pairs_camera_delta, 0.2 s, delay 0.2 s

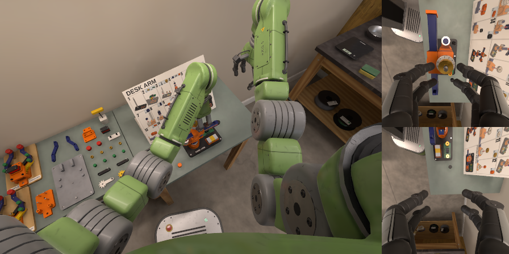R 217 -190 718, 1 49 87, -50 -75 43, 66, tips 19 -41 146, 18 41 147, -18 41 146, -18 -41 146. L 30 -25 762, 0 48 87, -49 -76 42, 42, tips 19 29 147, 18 -29 147, -18 -25 146, -18 25 146. Base. Camera 871, 0 -49 -87

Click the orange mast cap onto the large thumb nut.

R: position x=-10 y=+3 z=+3 rotation rx=-1.1 ry=-0.5 rz=+0.3 grip=-8 thumb thumb_x=+0 thumb_y=+6 thumb_z=+0 index index_x=+0 index_y=-6 index_z=+0 middle middle_x=+0 middle_y=-6 middle_z=+0 ring ring_x=+0 ring_y=+6 ring_z=+0 | L: position x=+0 y=-1 z=-1 grip=-5 thumb thumb_x=+0 thumb_y=-2 thumb_z=+0 index index_x=+0 index_y=+3 index_z=+0 middle middle_x=+0 middle_y=-1 middle_z=+0 ring ring_x=+0 ring_y=+1 ring_z=+0 | base forward=+0 left=+0 turn_left=+0.0
